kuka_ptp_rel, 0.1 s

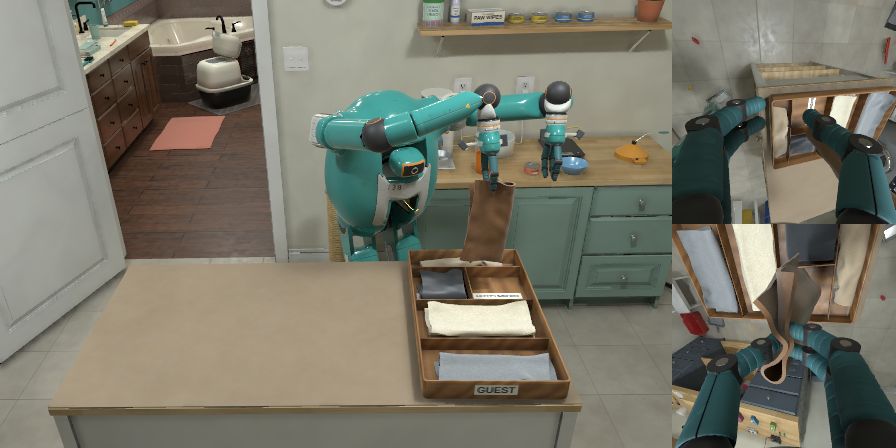R joints 115 24 -59 68 81 -104 -88, 539 45 1149, 29 -2 -96, -86 44 -27, 0, tips 0 -8 144, 12 8 145, -12 7 145. L joints 74 81 -32 106 -84 98 18, 474 308 1102, 24 -13 -96, 86 -43 28, 39, tips 0 28 146, 12 -27 147, -12 -27 147. Torso joints 469. Base. Camera 1770 -912 1878, -81 33 -48, 39 92 -3

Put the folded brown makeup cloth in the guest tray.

R: PTP_REL {A1 0.39, A2 -1.48, A3 -0.25, A4 -1.12, A5 0.30, A6 0.00, A7 0.67}
L: GRIP(38.8)
